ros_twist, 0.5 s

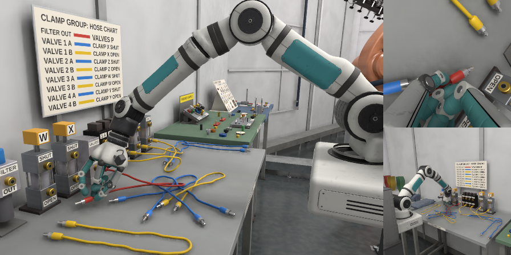R 709 236 35, 18 43 -88, 98 -10 15, 15, tips 0 -8 148, -20 7 93, 16 22 147, -6 10 147, 12 4 124. Base. Camera 159 806 393, 40 -89 -22, -91 -41 1

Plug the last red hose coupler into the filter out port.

twist: {linear: {x: 0.000, y: 0.000, z: 0.000}, angular: {x: 0.00, y: 0.00, z: 0.00}}
gripper: {position: 0.000}
thumb: {thumb_x: 0.000, thumb_y: 0.000, thumb_z: 0.000}
index: {index_x: 0.000, index_y: 0.000, index_z: 0.000}
middle: {middle_x: 0.000, middle_y: 0.000, middle_z: 0.000}
ring: {ring_x: 0.000, ring_y: 0.000, ring_z: 0.000}
little: {little_x: 0.000, little_y: 0.000, little_z: 0.000}
cmd_vel: {linear: {x: 0.000, y: 0.000}, angular: {z: 0.000}}
